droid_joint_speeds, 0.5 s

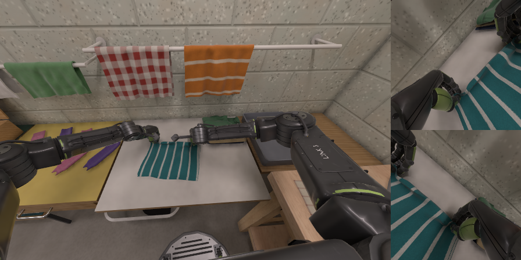R joints 80 24 -106 92 36 -64 90, 558 -67 25, 6 0 -100, 100 -2 6, 0, tips 16 43 123, 21 58 125, 4 55 126, -12 55 120, -27 52 109. L joints 81 36 -105 83 54 -36 47, 600 142 27, 5 -1 -100, -92 38 -5, 0, tips 15 -43 122, 22 -56 125, 4 -55 124, -13 -52 121, -28 -54 110. Torso joints 436. Base. Head -8 45. Camera 105 -11 587, 70 -10 -71, -14 -99 0

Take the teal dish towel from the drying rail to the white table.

[0.00, -0.01, 0.01, -0.06, 0.02, 0.03, -0.04, 0.94, -0.004, -0.039, 0.012, 0.000, 0.022, 0.006, -0.001, 0.019, 0.003, 0.000, 0.011, 0.002, 0.000, 0.019, 0.000, 0.00, -0.03, 0.00, -0.07, 0.05, 0.02, -0.05, 1.00, -0.001, 0.022, 0.008, 0.000, -0.013, 0.005, 0.000, -0.008, 0.002, 0.000, -0.009, 0.000, -0.001, -0.009, 0.000, 0.000, 0.000, 0.000, -0.002, 0.00, 0.00]
